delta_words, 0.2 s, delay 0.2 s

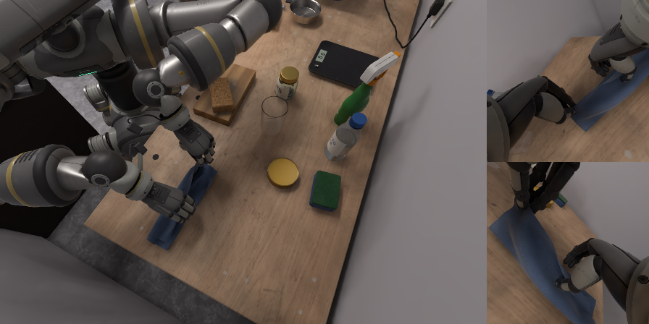R -146 601 166, 11 99 -4, 94 -12 -33, 30, tips 13 18 105, 17 61 105, 3 61 105, -10 61 102, -23 62 92. L -105 553 268, 1 100 -1, -78 2 63, 0, tips 13 -36 103, 18 -46 106, 3 -46 104, -10 -42 102, -23 -43 92. Camera 632, 1 90 43, 100 -1 0

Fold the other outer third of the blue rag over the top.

R right 5 down 6 near 17 tipaway 0 open 1t500500500i500500500m500501500r500500500l500500500 L right 0 open 1t501494497i499506498m500501499r500500500l500500500
